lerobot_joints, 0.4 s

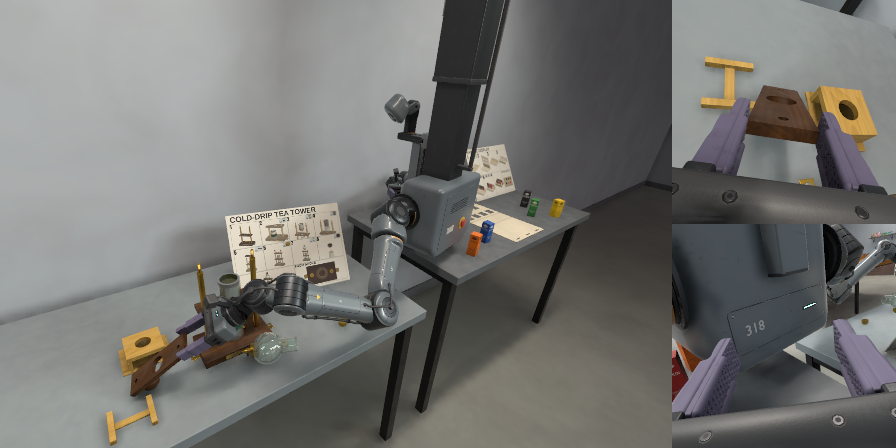R joints 53 71 -58 131 -30 78 -119, 227 -136 225, -71 70 10, 70 71 4, 81. L joints -46 44 96 84 -56 -30 -101, 123 938 138, 44 74 -50, 89 -40 19, 57. Torso joints 147. Base. Camera -538 1164 757, 60 -67 -42, -73 -68 5
{"right_j1.pos": 53.0, "right_j2.pos": 71.4, "right_j3.pos": -58.4, "right_j4.pos": 130.6, "right_j5.pos": -29.5, "right_j6.pos": 78.2, "right_j7.pos": -118.8, "right_grip.pos": 86, "left_j1.pos": -45.7, "left_j2.pos": 44.2, "left_j3.pos": 96.1, "left_j4.pos": 84.4, "left_j5.pos": -55.9, "left_j6.pos": -29.7, "left_j7.pos": -101.2, "left_grip.pos": 61, "t1.pos": 146.5, "forward.pos": 0.0, "left.pos": 0.0, "turn_left.pos": 0.0}

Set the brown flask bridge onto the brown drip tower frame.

{"right_j1.pos": 53.0, "right_j2.pos": 71.4, "right_j3.pos": -58.4, "right_j4.pos": 130.6, "right_j5.pos": -29.5, "right_j6.pos": 78.2, "right_j7.pos": -118.9, "right_grip.pos": 86, "left_j1.pos": -48.9, "left_j2.pos": 42.8, "left_j3.pos": 99.4, "left_j4.pos": 84.1, "left_j5.pos": -60.3, "left_j6.pos": -21.5, "left_j7.pos": -108.4, "left_grip.pos": 51, "t1.pos": 146.7, "forward.pos": 0.0, "left.pos": 0.0, "turn_left.pos": 0.0}
